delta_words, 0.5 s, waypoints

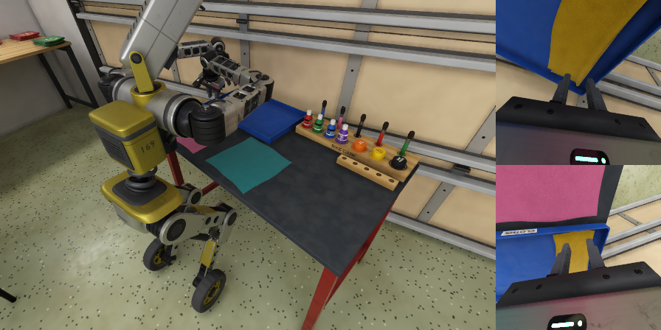R -182 531 1108, -7 94 34, -86 -23 46, 30. L -99 533 1270, 25 95 18, -86 13 48, 30. Base. Camera 648, -2 66 75, 100 3 0

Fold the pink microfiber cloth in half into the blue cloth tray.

R right 12 up 2 near 116 tipnear 8 ccw 31 tipright 10 L left 81 up 6 near 95 tipnear 11 ccw 30 tipleft 3
